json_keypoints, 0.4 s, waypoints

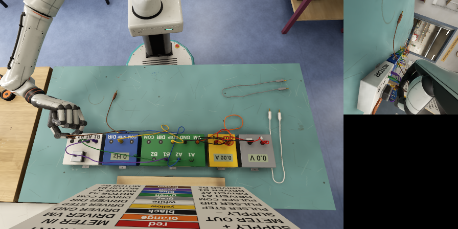R 772 -311 113, 94 16 -29, -17 99 1, 0, tips 25 54 155, 26 78 157, 9 64 89, -14 61 80, -31 59 72. Base. Camera 933 100 774, -32 -2 -95, 8 100 -5
{"arm": {"points": [658.6, -330.6, 147.9, 773.3, -320.8, 112.6, 770.0, -301.0, 112.8], "thumb": [24.5, 53.7, 154.5], "index": [26.2, 77.8, 157.1], "middle": [9.5, 64.4, 89.0], "ring": [-14.1, 60.8, 79.5], "little": [-31.1, 59.2, 72.2]}, "base": [0.0, 0.0, 0.000]}

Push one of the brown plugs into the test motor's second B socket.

{"arm": {"points": [659.4, -330.6, 145.8, 774.3, -320.7, 111.3, 770.9, -301.0, 111.6], "thumb": [25.5, 60.7, 151.5], "index": [27.2, 71.8, 154.1], "middle": [9.4, 64.4, 89.0], "ring": [-14.2, 61.1, 79.1], "little": [-30.6, 58.6, 73.0]}, "base": [0.0, 0.1, 0.000]}
